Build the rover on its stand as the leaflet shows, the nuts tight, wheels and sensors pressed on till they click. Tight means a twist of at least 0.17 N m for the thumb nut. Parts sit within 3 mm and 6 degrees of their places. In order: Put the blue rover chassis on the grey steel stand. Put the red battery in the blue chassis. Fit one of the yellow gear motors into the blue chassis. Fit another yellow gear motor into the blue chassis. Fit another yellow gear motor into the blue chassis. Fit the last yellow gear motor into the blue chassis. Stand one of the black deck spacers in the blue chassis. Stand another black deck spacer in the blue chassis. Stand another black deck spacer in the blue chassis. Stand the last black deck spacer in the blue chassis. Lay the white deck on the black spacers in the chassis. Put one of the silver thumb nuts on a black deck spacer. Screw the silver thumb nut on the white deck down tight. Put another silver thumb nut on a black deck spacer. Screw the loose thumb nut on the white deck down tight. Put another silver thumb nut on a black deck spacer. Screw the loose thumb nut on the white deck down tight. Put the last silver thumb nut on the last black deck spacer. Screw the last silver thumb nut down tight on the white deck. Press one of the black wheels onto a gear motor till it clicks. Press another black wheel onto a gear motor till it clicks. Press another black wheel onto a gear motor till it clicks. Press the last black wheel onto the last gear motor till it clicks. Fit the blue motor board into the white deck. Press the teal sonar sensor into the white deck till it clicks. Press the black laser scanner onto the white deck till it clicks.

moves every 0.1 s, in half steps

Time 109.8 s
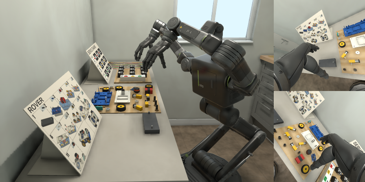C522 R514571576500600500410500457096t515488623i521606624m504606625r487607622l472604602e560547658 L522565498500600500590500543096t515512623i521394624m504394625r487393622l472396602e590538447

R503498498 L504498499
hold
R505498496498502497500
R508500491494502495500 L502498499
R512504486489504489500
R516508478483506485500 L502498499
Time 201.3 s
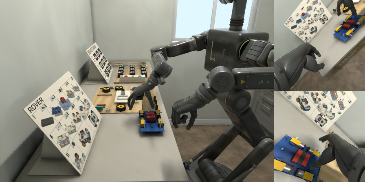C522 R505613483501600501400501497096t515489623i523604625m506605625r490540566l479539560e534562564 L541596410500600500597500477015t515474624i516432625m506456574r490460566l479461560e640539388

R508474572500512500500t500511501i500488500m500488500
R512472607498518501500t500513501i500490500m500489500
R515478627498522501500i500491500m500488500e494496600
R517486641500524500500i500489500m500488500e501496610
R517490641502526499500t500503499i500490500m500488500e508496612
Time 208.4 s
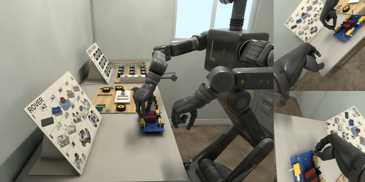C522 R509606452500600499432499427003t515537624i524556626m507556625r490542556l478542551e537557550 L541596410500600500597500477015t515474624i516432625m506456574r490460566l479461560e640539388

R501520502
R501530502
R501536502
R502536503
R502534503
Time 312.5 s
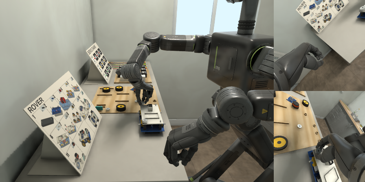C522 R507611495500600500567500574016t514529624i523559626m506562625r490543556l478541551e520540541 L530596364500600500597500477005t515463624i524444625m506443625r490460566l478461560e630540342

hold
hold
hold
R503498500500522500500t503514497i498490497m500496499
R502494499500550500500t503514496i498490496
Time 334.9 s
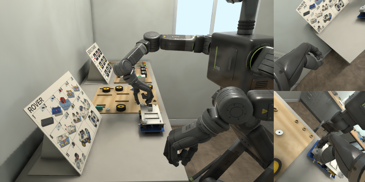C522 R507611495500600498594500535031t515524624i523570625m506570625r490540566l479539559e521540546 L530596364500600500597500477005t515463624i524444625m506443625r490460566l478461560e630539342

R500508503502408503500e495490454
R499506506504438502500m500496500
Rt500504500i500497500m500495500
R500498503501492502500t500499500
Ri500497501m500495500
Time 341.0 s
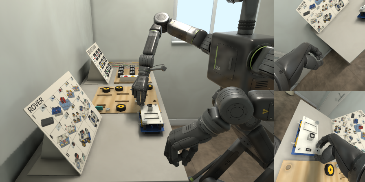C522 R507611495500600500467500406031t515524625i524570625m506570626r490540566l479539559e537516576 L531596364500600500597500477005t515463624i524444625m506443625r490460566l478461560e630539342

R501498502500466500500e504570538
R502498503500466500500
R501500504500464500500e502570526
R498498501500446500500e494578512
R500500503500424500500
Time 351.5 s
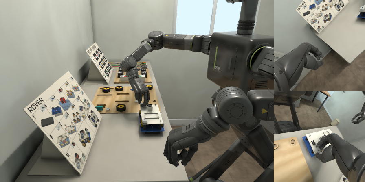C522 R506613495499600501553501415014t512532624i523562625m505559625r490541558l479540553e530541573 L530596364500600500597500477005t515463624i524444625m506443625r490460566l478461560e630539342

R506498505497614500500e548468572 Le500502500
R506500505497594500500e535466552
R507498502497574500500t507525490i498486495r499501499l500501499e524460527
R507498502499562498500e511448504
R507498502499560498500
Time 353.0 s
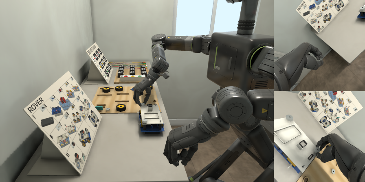C522 R507613496500600500405500468013t511533623i525563625m506559625r490543556l478541551e536547582 L530596364500600500597500477005t515463624i524444625m506443625r490460566l478461560e630539342

R506496498500520500500i496485494m500488494
hold
R506496495500500500500
Rt513524491i498483494m500491496
Rt508515496i499490497m500495498
R506496495t501503500i500498500m500499500
Rt500499500i500501500m500501500
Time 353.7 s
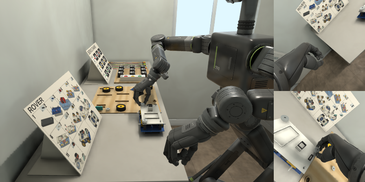C522 R507613496500600500404500473013t511533624i523565625m506558625r490543556l478541551e535547581 L530596364500600500597500477005t515463624i524444625m506443625r490460566l478461560e630539342

Rt500499500i500501500m500501500
Rt501498499i500502499m500501499
Rt501498499m500502499
Rt502494500i500505500m500507500r500499502l500499501
Rt502495501m501509500r500497504l501497503
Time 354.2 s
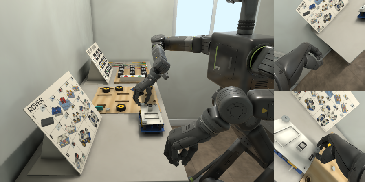C522 R507613496500600500404500473021t512529623i523568625m506563624r490543557l478541551e535547580 L531596364500600500597500477005t515463624i524444625m506443625r490460566l478461560e630539342

R502496499t502496501m501508500r501497505l501498505
R501478502t502495501i501504500m501507500r500499506
R499454506500498500500i501502500m500503500
R492458536500484500500i501500500m500501501r500501503l500500502
R485484575500468500500t501498500i500499500r500500502
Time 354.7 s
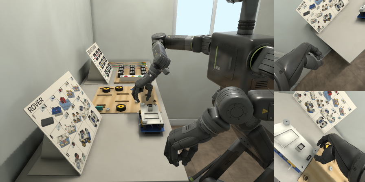C522 R507607497500600500405500469035t514522624i524573625m506573625r490540564l479539557e537544583 L531596364500600500597500477005t515463624i524444625m506443625r490460566l478461560e630539342

R480514609500454500500r500500502l500500502
R479530620500446500500e606486595
R480536611500446500500l501500502e588484568
R480534596500452500500
R482534582500456500500
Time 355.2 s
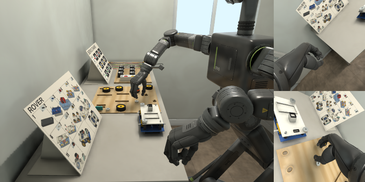C522 R502613523500600500426500433036t515521624i524572625m506572626r490540566l479539560e559542603 L531596364500600500597500477005t515463624i524444625m506443625r490460566l478461560e630540342

R483538573498462501500
R484542565498468501500
R489530544500478500500
R496512518
hold
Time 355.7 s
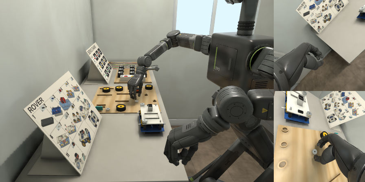C522 R499621536500600500443499418036t515521624i524572625m506572625r490540566l479539560e564543606 L531595364500600500597500477005t515463624i524444625m506443625r490460566l478461560e630540342

R502500499
hold
R500506500
R499522498
R497536500t500504500i500496500m500495500
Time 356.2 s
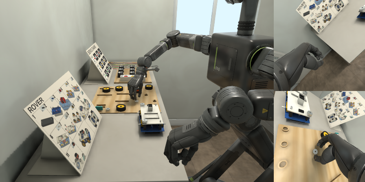C522 R499623536500600500443500418036t515521624i524572625m506572625r490540566l479539560e563544606 L531596364500600500597500477005t515463624i524444625m506443625r490460566l478461560e630540342

R497536500t500505500
R500526500i500496500m500494500
Rt500504500i500496500m500494500
Rt500504500i500496500m500494500
Rt500504500i500496500m500494500
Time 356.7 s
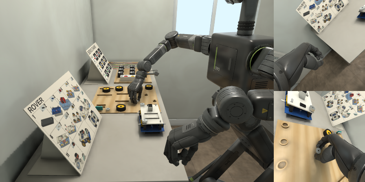C522 R499628536500600500443500418022t515528624i524566625m506563626r490540566l479539560e561545604 L531596364500600500597500477005t515463624i524444625m506443625r490460566l478461560e630540342

Rt500504500i500496500m500494500
Rt500499500i500496500m500499499
Ri500495500
Ri500495500
R500496500t500503500i500500499m500499500
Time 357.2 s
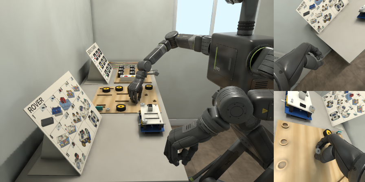C522 R499628536500600500443500418019t515526625i524560626m507562625r490540566l479539560e561545604 L531596364500600500597500477005t515463624i524444625m506443625r490460566l478461560e630540342

R500482500t500508498i500499499m500497499r500500499l500500499
R500474500t500510498m500496499r500500497l500500497
R500480500i499497500
Ri499496499m499495498r500500497l501500497
Rr500500497l501501497
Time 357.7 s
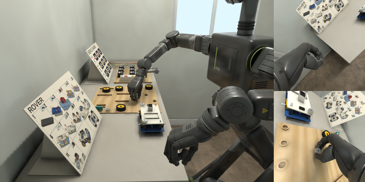C522 R499625536500600500443500418017t515529624i524561626m507561626r490540563l479539557e563545605 L531596364500600500597500477005t515463624i524444625m506443625r490460566l478461560e630540342

Rt501508498
Rr500500497l500500498
Ri499496499l500500498
Rr500501497l500500498
R497500500t500509498l500501498
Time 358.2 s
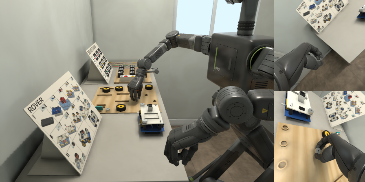C522 R499625536500600500443500418017t516529624i524561625m506561625r490540559l479540553e563545605 L531596364500600500597500477005t515463624i524444625m506443625r490460566l478461560e630540342

Rr500501498
Rl500501499
Ri499495498r499501499l500501499
Rm500495498
R502498499500498500500t500510497r500501499
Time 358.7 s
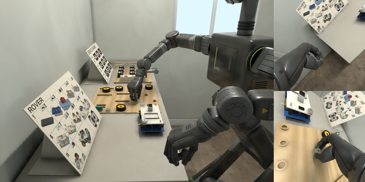C522 R499625536500600500443500418016t515529624i523561625m506561625r490542557l478541551e562545605 L531596364500600500597500477005t515463624i524444625m506443625r490460566l478461560e630540342

R506484485500482500500r500501499
R513466467500460500500
R518454445500440500500
R523452429500426500500t500511498m500494498e450490468
R526456422500420497500e435488454
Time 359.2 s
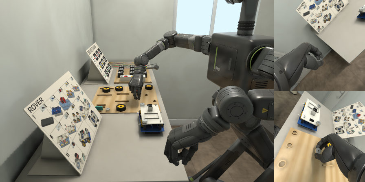C522 R502618526500600500477500403016t515529624i523561625m506561625r490543556l478541551e557544602 L531595364500600500597500477005t515463624i524444625m506443625r490460566l478461560e630540342

R525458420499416498500t500511497
R525464425499416498500
R525466428499416498500
R526470429500418500500e430494423
R525470428500416500500e430492413 Le500500500
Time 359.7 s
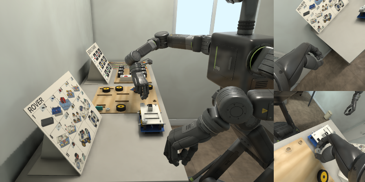C522 R509609507501600500547500412016t515529624i523561625m506561625r490543556l478541551e539543586 L531596364500600500597500477005t515463624i524444625m506443625r490460566l478461560e630539342

R523472429500418500500e434490404
R525476430500418500500e438496396
R523474432500418500500e448494396
R526478432499416498500e452494385
R526480432500416500500e461496384
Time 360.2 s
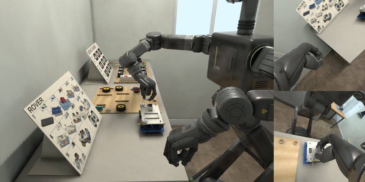C522 R514603490501600500594499465016t515529624i523561625m506561625r490543556l478541551e524541561 L531596364500600500597500477005t515463624i524444625m506443625r490460566l478461560e630539342

R526480429500418500500e470494379
R528486428500418500500e478496373
R527486426500418500500e489492375
R528490425500418500500e499494374
R529496422500418500500e509494367
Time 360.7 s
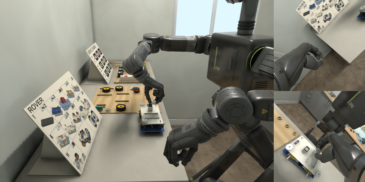C522 R521599471501600500593499536016t515529624i523561625m506561625r490543556l478541551e520540530 L530596364500600500597500477005t515463624i524444625m506443625r490460566l478461560e630540342

R530506421498418501500
R530520421498418501500e526522384
R526540439500426500500e527540401
R518554458500438500500
R508544481498460501500
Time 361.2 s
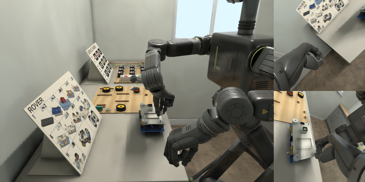C522 R526605454501600501556499583016t515529624i523561625m506561625r490543556l478541551e525545504 L531596364500600500597500477005t515463624i524444625m506443625r490460566l478461560e629539342

hold
hold
R502498503
hold
R503498500500500500500
